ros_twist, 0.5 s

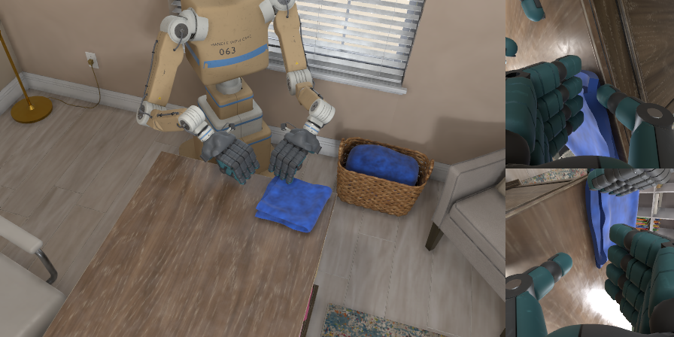R 667 -251 855, 68 41 -61, 56 24 79, 47, tips 0 -38 180, 43 35 184, 14 35 184, -14 35 184, -43 35 184. L 704 -95 816, 26 -71 -65, -22 61 -76, 18, tips 0 23 180, 43 -21 183, 14 -21 183, -14 -21 183, -43 -21 183. Camera 1728 -751 2145, -61 31 -73, 45 89 0

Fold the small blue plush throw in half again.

right_twist: {linear: {x: 0.000, y: 0.000, z: 0.000}, angular: {x: 0.00, y: 0.00, z: 0.00}}
right_gripper: {position: 0.048}
right_thumb: {thumb_x: 0.000, thumb_y: 0.000, thumb_z: 0.000}
right_index: {index_x: 0.000, index_y: 0.000, index_z: 0.000}
right_middle: {middle_x: 0.000, middle_y: 0.000, middle_z: 0.000}
right_ring: {ring_x: 0.000, ring_y: 0.000, ring_z: 0.000}
right_little: {little_x: 0.000, little_y: 0.000, little_z: 0.000}
left_twist: {linear: {x: -0.002, y: 0.006, z: -0.004}, angular: {x: 0.00, y: 0.00, z: 0.00}}
left_gripper: {position: 0.009}
left_thumb: {thumb_x: 0.000, thumb_y: -0.011, thumb_z: 0.000}
left_index: {index_x: 0.000, index_y: 0.011, index_z: 0.000}
left_middle: {middle_x: 0.000, middle_y: 0.011, middle_z: 0.000}
left_ring: {ring_x: 0.000, ring_y: 0.011, ring_z: 0.000}
left_little: {little_x: 0.000, little_y: 0.011, little_z: 0.000}
